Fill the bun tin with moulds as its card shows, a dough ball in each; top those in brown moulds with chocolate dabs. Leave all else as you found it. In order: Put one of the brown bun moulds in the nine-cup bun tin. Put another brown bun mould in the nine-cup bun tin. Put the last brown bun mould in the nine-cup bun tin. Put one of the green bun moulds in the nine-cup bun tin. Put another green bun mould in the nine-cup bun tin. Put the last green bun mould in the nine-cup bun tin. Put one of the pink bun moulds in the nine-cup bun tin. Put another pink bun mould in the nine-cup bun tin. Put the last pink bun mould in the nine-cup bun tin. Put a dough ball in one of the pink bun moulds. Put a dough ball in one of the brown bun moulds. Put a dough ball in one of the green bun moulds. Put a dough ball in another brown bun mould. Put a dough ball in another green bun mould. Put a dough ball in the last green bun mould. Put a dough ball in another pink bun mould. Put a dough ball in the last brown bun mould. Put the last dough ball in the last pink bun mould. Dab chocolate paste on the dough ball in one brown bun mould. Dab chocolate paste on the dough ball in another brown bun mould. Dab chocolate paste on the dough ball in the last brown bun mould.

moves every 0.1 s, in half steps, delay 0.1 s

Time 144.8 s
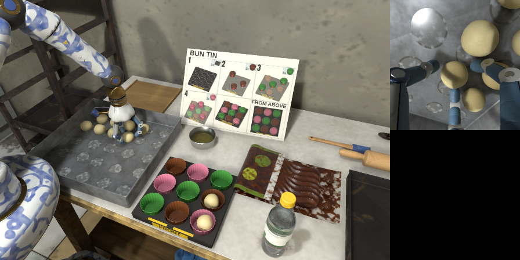C540 R431668446500600500537500593054t500465647i530518646m470517646e388544415

Rt500503500i498499500m502499500
R500500500t500509500i493496500m507496500
R500502500t500502500i498499500m502499500
Rt500501500i498499500m502499500
Rt500504500i497498500m503498500
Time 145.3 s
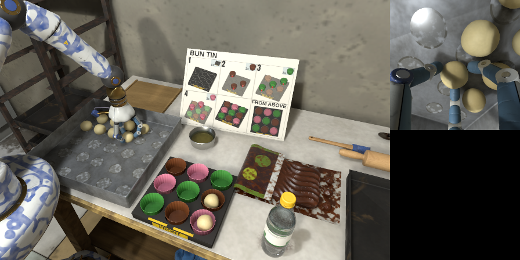C540 R431669446500600500537500593045t500470647i527515646m473515647e388544416

Ri496498500m504498500
R500498500t500505500i496498500m504498500
R500488500t500502499
R500474500t500502499m503498499
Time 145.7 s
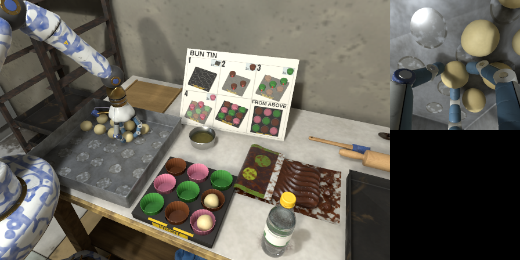C540 R431668446500600500537500593039t500473647i524514647m475514647e388544416

R501454498t500503499i498499499
R506436496e480468477
R527430482e492468471
R550438467e512472468
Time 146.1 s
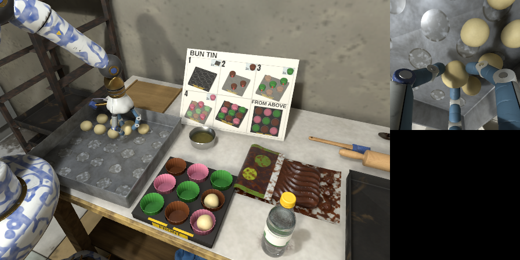C540 R432657445500600500537500593038t500475646i524514646m476514647e386539412

R571462453e531486475
R584486444
R587498443
R588500441
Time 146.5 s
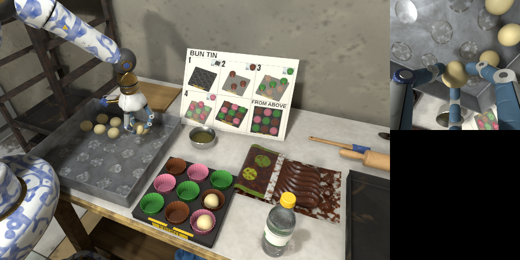C540 R448650435500600500537500593037t500475646i523514646m476514647e392535406

R586500440
R587500443t500501500
R587500443
R586500440e552522486
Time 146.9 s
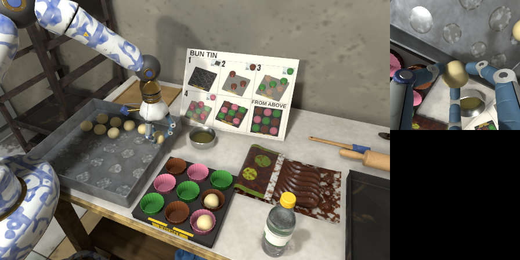C540 R467651422499600500537500593037t500475647i523514646m476514647e404538403

R586498440e553526484
R587498443e556528479
R588500441e559530476
R588500441e558534473
